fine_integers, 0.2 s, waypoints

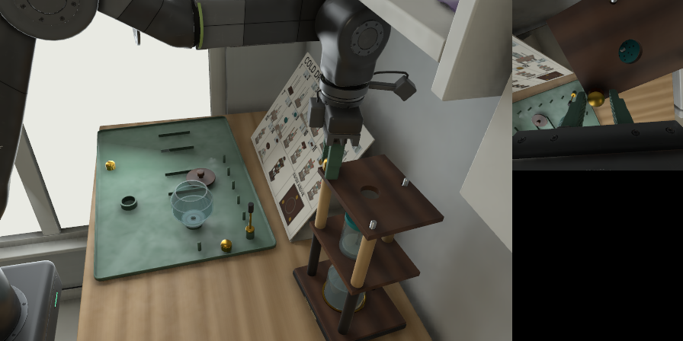R 671 15 307, 0 0 -100, -23 -97 0, 35. Base. Camera 416 -498 734, 19 76 -62, 97 -22 3
67126,1451,30715,31173,-3584,5,3458,0,0,0

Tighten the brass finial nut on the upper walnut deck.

67113,1453,30719,31324,-1893,6,0,-5,0,-2
